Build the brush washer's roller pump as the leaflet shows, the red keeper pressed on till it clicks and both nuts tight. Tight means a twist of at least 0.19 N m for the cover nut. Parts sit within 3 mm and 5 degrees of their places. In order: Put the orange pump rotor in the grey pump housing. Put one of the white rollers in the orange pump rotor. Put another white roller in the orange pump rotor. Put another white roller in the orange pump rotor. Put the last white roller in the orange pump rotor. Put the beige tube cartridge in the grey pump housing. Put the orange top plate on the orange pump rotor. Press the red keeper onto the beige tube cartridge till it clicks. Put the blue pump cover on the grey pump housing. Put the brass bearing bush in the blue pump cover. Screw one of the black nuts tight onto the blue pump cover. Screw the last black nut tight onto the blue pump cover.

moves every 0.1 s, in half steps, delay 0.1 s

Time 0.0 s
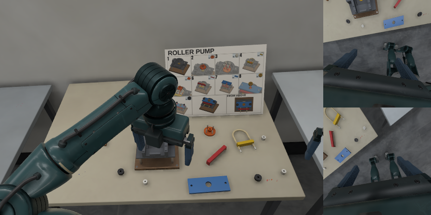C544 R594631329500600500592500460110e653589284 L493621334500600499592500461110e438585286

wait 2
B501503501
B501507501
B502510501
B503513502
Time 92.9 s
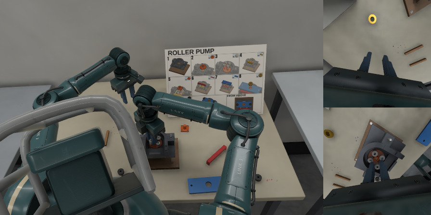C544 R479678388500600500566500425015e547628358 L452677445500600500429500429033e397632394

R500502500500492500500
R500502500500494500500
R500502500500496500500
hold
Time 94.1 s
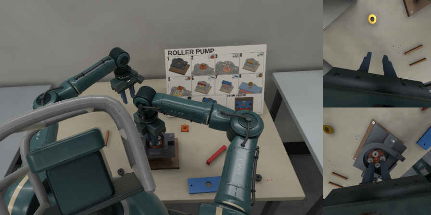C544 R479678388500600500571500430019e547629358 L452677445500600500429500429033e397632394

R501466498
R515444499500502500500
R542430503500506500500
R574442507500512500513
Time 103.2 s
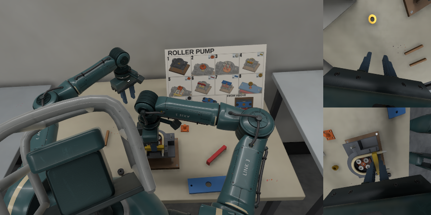C544 R481675379501600501498501400012e552624355 L452677445500600500429500429033e397632394

R500510500
R500510500
R500510500
R500510500
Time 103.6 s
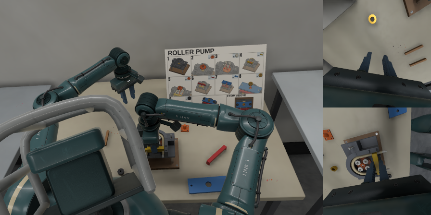C544 R481677379501600501498501400012e552625355 L452677445500600500429500429033e397632394

R500508500
hold
R500502500
hold
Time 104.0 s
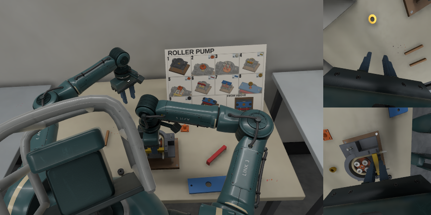C544 R481678379501600501498501400012e552626355 L452677445500600500429500429033e397632394

R500502500
hold
hold
R500500500500500500514
R500502500500500500505
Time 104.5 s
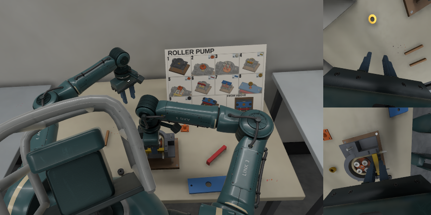C544 R481679379501600501498501400012e552626355 L452677445500600500429500429033e397632394

hold
R500488500
R500466500
R515444501500496500500
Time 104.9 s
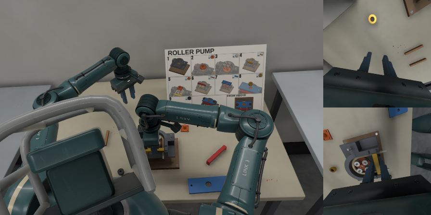C544 R481677379500600501498501400017e552626355 L452677445500600500429500429033e397632394

R537428503500490500517
R568438507500480500500 L515502495500492500500
R595470508500468500500 L536504484500482500500
R613500511498462499500 L568506472500466500500
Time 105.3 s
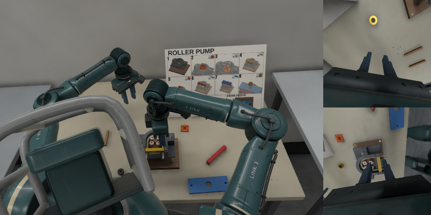C544 R494664380500600501513501401034e562622349 L455678443500600500434500425033e399632394

R618514511498462499500 L597508460500452500500
R616524510500462500500 L615510451500442500500
R612536510501460498500 L619510451500438500500e584494498
R605546510501460498500e553532445 L619510451500438500500
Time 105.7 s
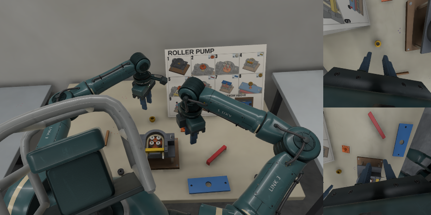C544 R516668382499600501537501407034e574627340 L474679435500600500462500407033e409633395

R603552509498462499500e550528442 L620510449500438500500
R587564507500464500500 L617516450500438500500
R566582508501466498500 L615524451500438500500
R539576504501476498500 L589534463500452500500
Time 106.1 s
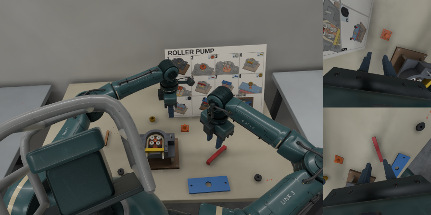C544 R537683384500600500563500422034e586636327 L503683424499600500513500401033e436633390

R516554502 L550542481501474498500
R502530501500496500500 L518540492501490498500
R497516501 L505528498501496498500
R500508500 L504514500500498500500
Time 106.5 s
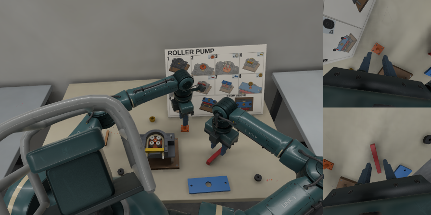C544 R539691384500600500567500426034e587640325 L509690421500600500525500403033e442637388

R500504500
L500500500
hold
hold
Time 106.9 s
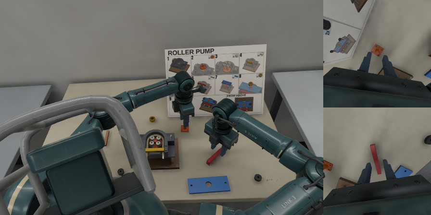C544 R540692384500600500567500426034e587640325 L510691421500600500526500403033e442638388

L500504500
L502520501
L501538503
L501540503
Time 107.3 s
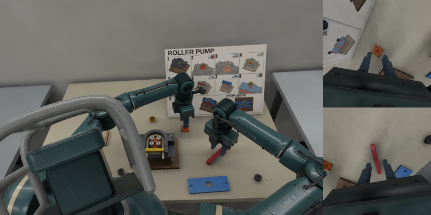C544 R540692384500600500567500426034e587640325 L510695421500600500526500403033e442640388

L500530500
L500516500
hold
hold
